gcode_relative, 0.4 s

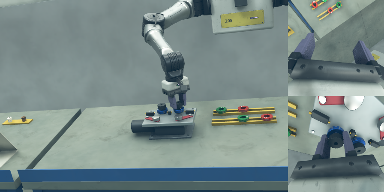R 674 -268 114, 0 0 -100, 62 -79 0, 33. L 474 154 477, 19 -47 -86, -65 -72 25, 94. Camera 2086 7 710, -90 -26 -35, -22 96 -16

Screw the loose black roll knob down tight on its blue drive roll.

T1 G91 G1 X0.0 Y-0.1 Z0.0 A0.0 B0.0 C-47.6 S25.1
T2 G91 G1 X0.0 Y-0.1 Z0.0
